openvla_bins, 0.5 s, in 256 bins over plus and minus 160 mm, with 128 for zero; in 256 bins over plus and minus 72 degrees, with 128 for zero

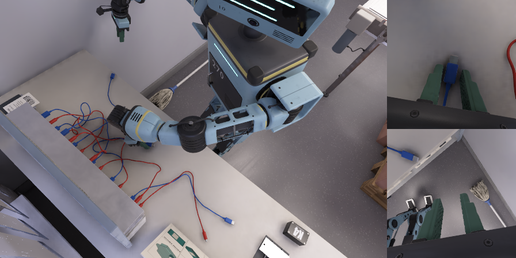R -356 -449 1186, -23 51 83, -45 -81 38, 27. L -206 64 1083, 37 53 77, -16 85 -50, 27. Base. Camera 1008, 15 -49 -86

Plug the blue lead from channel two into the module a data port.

128 128 128 128 128 128 62 129 126 125 128 129 129 0 128 128 128
